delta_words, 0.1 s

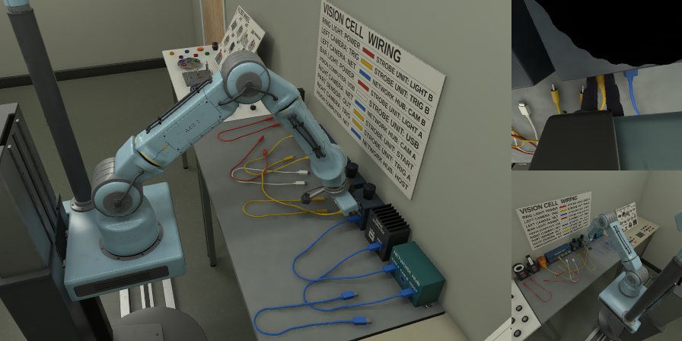R 244 823 896, 32 94 9, 30 0 -95, 10. Base. Camera 863, -1 61 80, 100 1 0

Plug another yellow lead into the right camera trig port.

R right 5 away 1 tipaway 0 close 10 B500500500
